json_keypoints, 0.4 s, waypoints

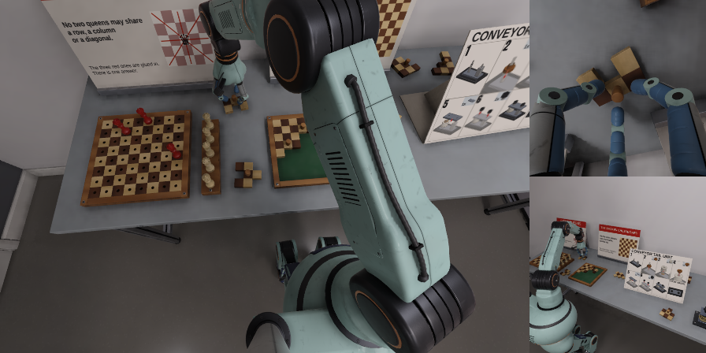R 551 260 30, 0 1 -100, 77 64 1, 37, tips 0 -27 146, 23 13 147, -23 13 147. Base. Head -5 69. Camera 29 205 627, 36 -3 -93, -9 -100 0
{"arm": {"points": [551.0, 258.9, 150.1, 529.2, 241.2, 29.9, 573.1, 278.1, 30.2], "thumb": [0.0, -26.6, 146.4], "index": [23.2, 13.5, 146.9], "middle": [-23.1, 13.2, 146.5]}, "base": [0.0, 0.0, 0.000], "head": [-0.089, 1.200]}

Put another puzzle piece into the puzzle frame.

{"arm": {"points": [551.0, 258.7, 148.8, 531.4, 242.8, 28.6, 571.3, 276.3, 29.0], "thumb": [0.0, -22.6, 146.4], "index": [18.2, 10.5, 146.9], "middle": [-19.1, 11.2, 146.5]}, "base": [-0.1, 0.0, 0.000]}
